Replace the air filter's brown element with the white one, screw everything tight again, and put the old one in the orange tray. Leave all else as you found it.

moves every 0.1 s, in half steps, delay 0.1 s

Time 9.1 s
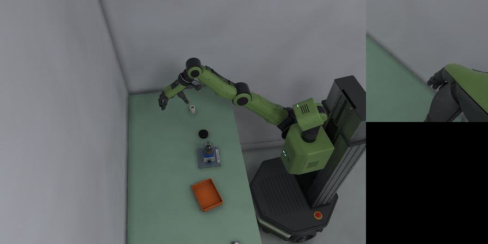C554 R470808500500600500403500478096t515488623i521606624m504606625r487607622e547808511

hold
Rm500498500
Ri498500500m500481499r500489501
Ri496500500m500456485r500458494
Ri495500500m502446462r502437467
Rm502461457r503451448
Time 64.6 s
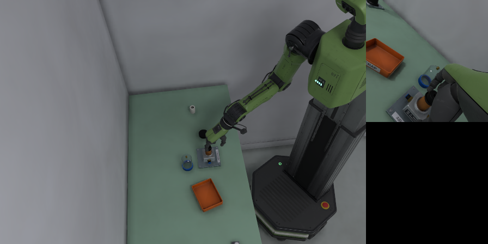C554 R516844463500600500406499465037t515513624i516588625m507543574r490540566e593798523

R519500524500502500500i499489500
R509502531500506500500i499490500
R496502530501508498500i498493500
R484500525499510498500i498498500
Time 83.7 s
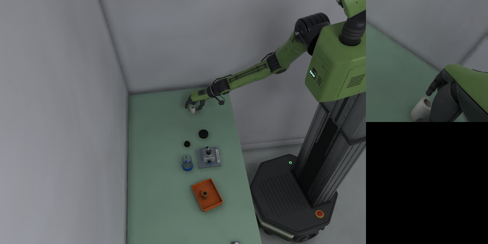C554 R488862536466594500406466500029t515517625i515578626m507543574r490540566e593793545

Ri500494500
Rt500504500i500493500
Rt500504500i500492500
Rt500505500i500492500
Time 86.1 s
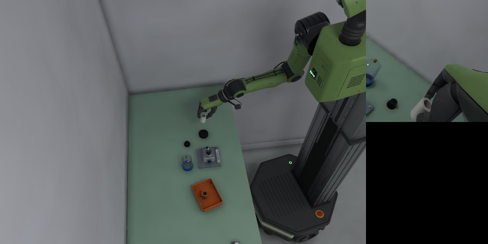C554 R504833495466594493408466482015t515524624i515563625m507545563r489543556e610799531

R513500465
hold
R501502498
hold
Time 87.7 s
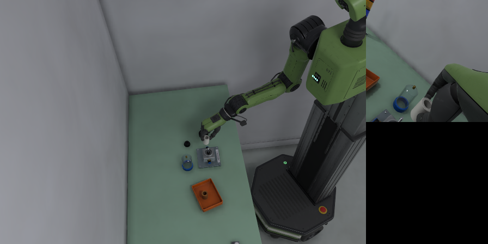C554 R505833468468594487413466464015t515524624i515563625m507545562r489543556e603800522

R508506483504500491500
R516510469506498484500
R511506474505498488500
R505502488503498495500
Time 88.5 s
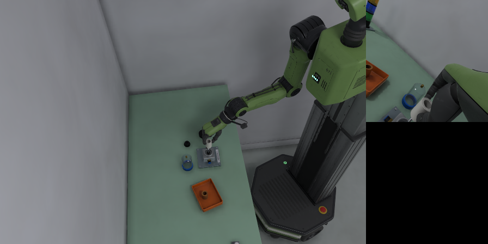C554 R507836464476597490411474462015t515524624i515563625m507545562r489543556e603801515

R497554497
R498550499
R500538500
R500526500
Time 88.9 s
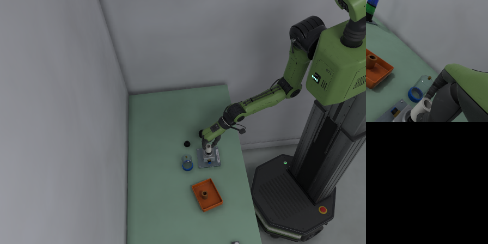C554 R507846463478597490411476462015t515524624i515563625m507545562r489543556e602801514

R500518500t500512498
R500514500
R500512500
R500512500
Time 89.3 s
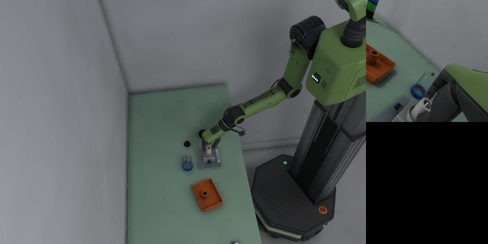C554 R506850463478597490411476462014t515525625i515563625m507545562r489543556e602801514

hold
hold
hold
Rt500506499i501495499
Rt501500500i500499500
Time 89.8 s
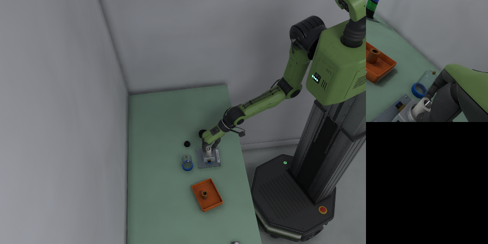C554 R506851463478597490411476462014t515525625i515563625m507545562r489543556e602801514

Rt500499500i500501500
Rt500497500i500503500
Rt500496500i500504500
Rt500493500i500509500m500499503r500499502
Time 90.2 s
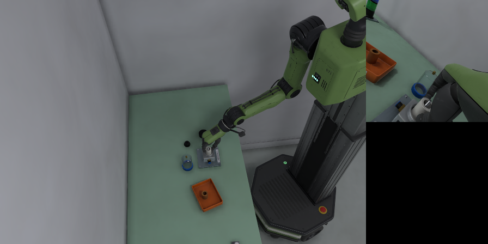C554 R506851463478597490411476462018t515522625i515566626m507545562r489543556e602801514

Rt500490500i500514500m500499506r500499505
Rt500493500r500499506
Rt500497500m499500506r501499506
Rm499500506r501499505
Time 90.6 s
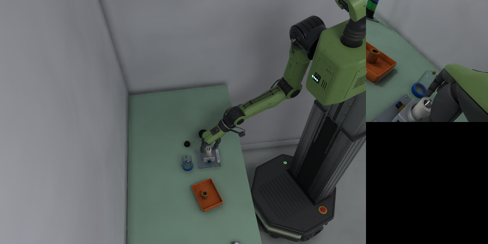C554 R507851463478597490411476462034t515513625i515580626m507544568r489541561e602801514

hold
Rr500500502
R500486500m500500501r500500501
R500460500
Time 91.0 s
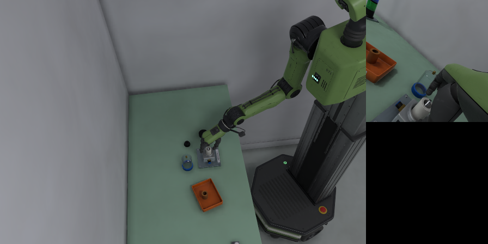C554 R507851463478597490411476462034t515513625i515580626m506544573r490541565e602801514

R486444510501504498500
R460446528504512491500
R436460545506522484500
R422480555505528482500
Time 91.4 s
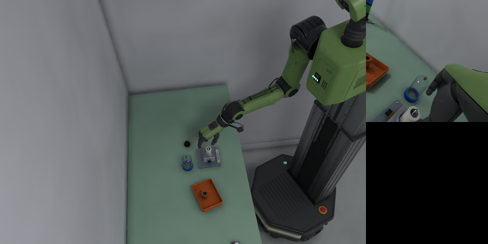C554 R502840467481598493408480467034t515513625i515580626m506544574r490541566e594801517

R421496557505532482500
R424504556505532482500
R433522550503530482500
R445552542503522487500
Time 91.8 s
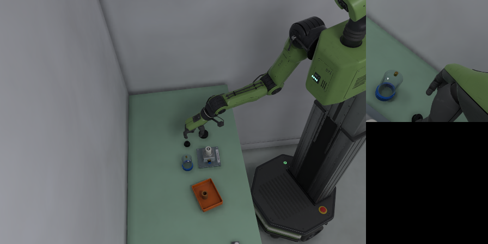C554 R486840479494600499401494488034t515513625i515580626m506544574r490541566e576797517

R463570531502512491500
R482572517501502496500
R495554505500498500500
R502526501
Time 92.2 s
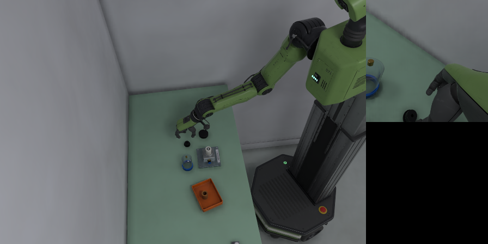C554 R480854484501600500400501496034t515513625i515580626m506544574r490541566e571795514

hold
hold
hold
R500516500500498500500
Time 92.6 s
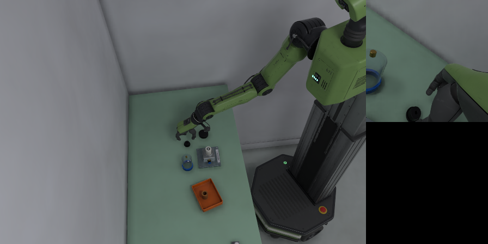C554 R480856484500600500400500495034t515513625i515580626m506544574r490541566e571795514

R500532500
R502538499500496500500
R500536500
R500530500500498500500
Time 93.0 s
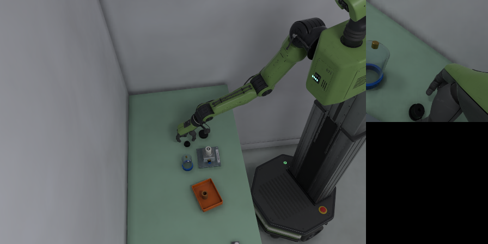C554 R480862484500600500400500493034t515513625i515580626m506544574r490541566e570795513

R502522499500498500500
R502512499
hold
R500500500
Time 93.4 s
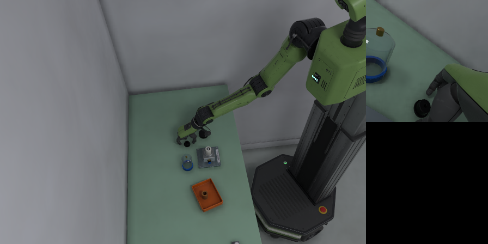C554 R480866484500600500400500492034t515513625i515580626m506544574r490541566e570795512

hold
Rt500504500i500496500
Ri500495500
Rt500505500i500495500
Rt500505500i500494500
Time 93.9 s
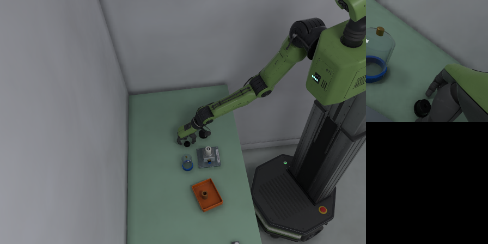C554 R480866484500600500400500492027t515517625i515575626m506544574r490541566e570795512

Rt500505500i500494500
Rt500505500i500494500
Rt500505500i500494500
Rt500506500i500494500
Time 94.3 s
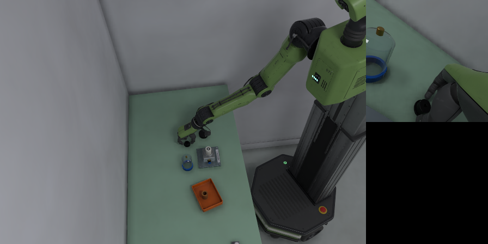C554 R480866484500600500400500492017t515524625i515568626m506544574r490541566e570795512

Rt500506500i500494500
Rt500506499i500494499
Rt500506499i500493499
Rt500504499i500495499
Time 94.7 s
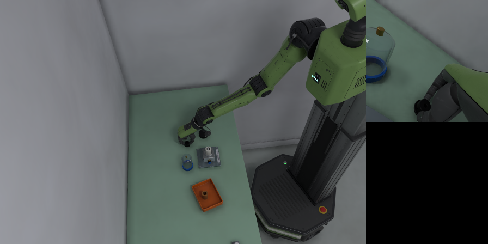C554 R480866484500600500400500492011t515528625i515564626m506544574r490541566e570795512

Rt500508498i501491498m500500498r500500498
Rt501513496i502488496m500500497r500500497
R500496500m500500497
R500474500500502500500t502513497i502487496m500500497r500500497
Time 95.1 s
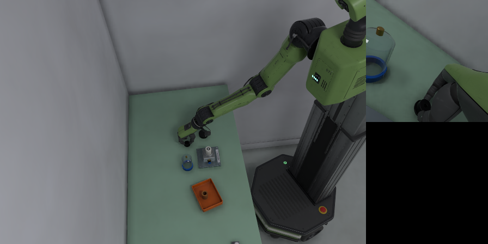C554 R480866484500600500400500492010t515528624i515563625m506544571r490541563e570795512

R500444500500504500500m500500497r500500497
R503416497500506500500m500500497
R509400493500506500500m500500497r500500497
R524400481500500500500
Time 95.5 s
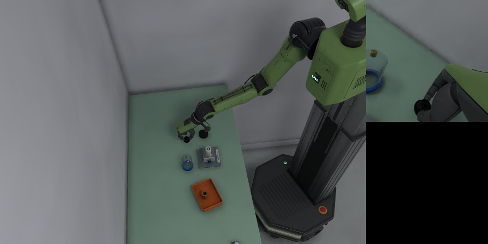C554 R481850484500600500400500496010t515528625i515563625m506544568r490541560e572796516

R544414465500492500500m500500497r500501497
R567448448499482498500
R582480436499472498500m500500497
R585498433499468498500m500501498r500501499
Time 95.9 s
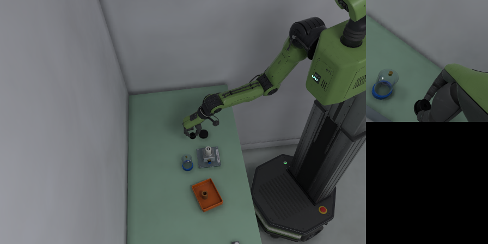C554 R493838474500600500401500484010t515529625i515563625m506544564r490542557e581799515

R576504439500470500500
R559512452500476500500
R540518466499484498500
R519514480499492498500
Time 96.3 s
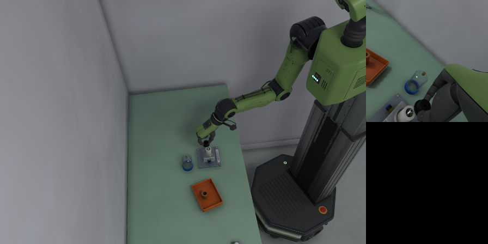C554 R506839464500600500406500467010t515529625i515563625m506545563r490542556e592801509

hold
hold
R502500499
R502500499
R501506498
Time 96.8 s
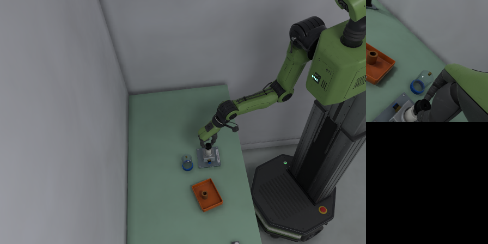C554 R507840464500600500406500466010t515529625i515563625m506545563r490542556e592801509

R501512498500498500500
R502512499
R502510499
R500508500
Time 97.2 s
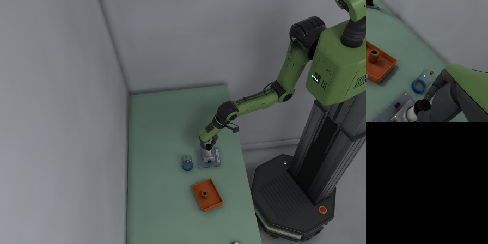C554 R507842463500600500406500465010t515529625i515563625m506545563r490542556e593801508

R500510500
hold
hold
hold
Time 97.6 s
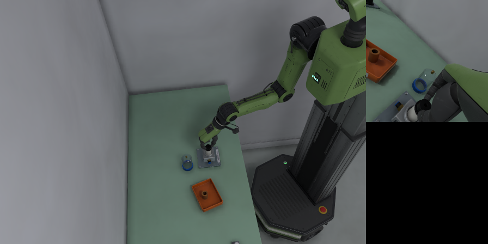C554 R507844463500600500406500465010t515529625i515563626m506545563r490542556e593801508

hold
Rt501506498i501493498
Rt500499500i500499500
Rt500498500i500501500
Rt500497500i500502500
Rt500496500i500503500
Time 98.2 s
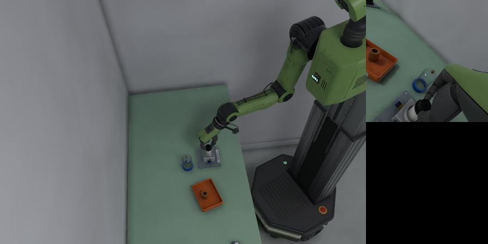C554 R507844463500600500406500465013t515528624i515566626m506545563r490542556e593801508

Rt500493500i500508499m500500502r500499502
Rt500487500i500515499m500498506r500499505
Ri500512500m500500506r500499505
Ri500506500m500500506r500499506
